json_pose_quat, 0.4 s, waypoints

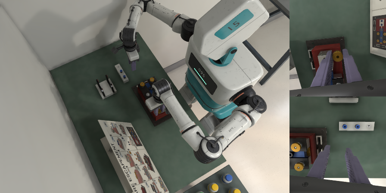R 360 -306 983, 0 0 -100, -14 -99 0, 38. L 370 9 993, 0 0 -100, 100 4 0, 25. Base. Camera 632 372 2118, -19 -38 -91, -88 48 -1
{"right": {"position": [0.360, -0.306, 0.983], "rotation": [0.002, -0.998, 0.069, -0.001], "gripper": 0.038}, "left": {"position": [0.370, 0.009, 0.993], "rotation": [0.001, -0.693, -0.721, -0.002], "gripper": 0.025}, "base": [0.000, 0.000, 0.000]}

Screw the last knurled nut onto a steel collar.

{"right": {"position": [0.382, -0.347, 0.977], "rotation": [0.001, -0.988, -0.152, -0.002]}, "left": {"position": [0.364, -0.032, 0.991], "rotation": [-0.002, -0.644, -0.765, -0.001], "gripper": 0.000}}
